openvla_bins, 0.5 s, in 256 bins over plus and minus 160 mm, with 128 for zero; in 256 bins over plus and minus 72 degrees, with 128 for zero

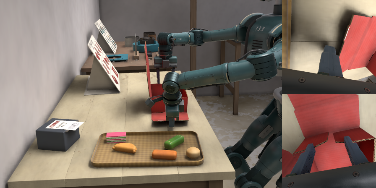R 123 -65 1729, 3 96 29, 100 -3 -3, 59. L 119 115 1358, 5 74 67, 1 -67 74, 0. Base. Camera 538, -4 -95 -30

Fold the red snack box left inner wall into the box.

129 128 128 128 128 128 137 127 101 140 128 128 128 2 128 128 128
